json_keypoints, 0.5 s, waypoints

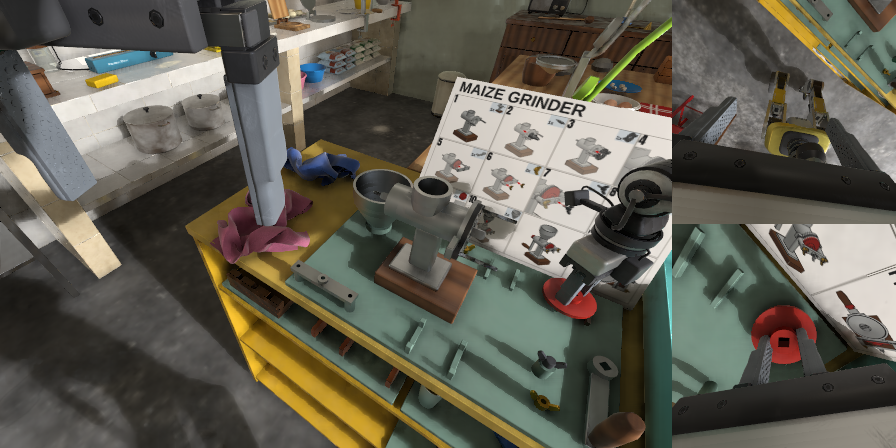R 496 -313 39, 0 0 -100, 56 -83 0, 31. L 246 134 369, 0 0 -100, 0 -100 0, 110. Base. Camera 122 15 469, 73 13 -67, 18 -98 0
{"right": {"points": [496.7, -312.5, 158.6, 481.8, -291.7, 38.6, 510.6, -333.9, 38.6]}, "left": {"points": [245.5, 134.1, 488.7, 245.5, 69.0, 368.7, 245.5, 199.0, 368.7]}, "base": [0.0, 0.0, 0.000]}

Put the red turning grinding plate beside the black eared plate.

{"right": {"points": [475.8, -332.8, 190.7, 479.3, -297.4, 75.6, 492.7, -312.1, 73.2]}, "left": {"points": [245.4, 134.2, 488.7, 245.4, 69.1, 368.8, 245.4, 199.1, 368.7]}}
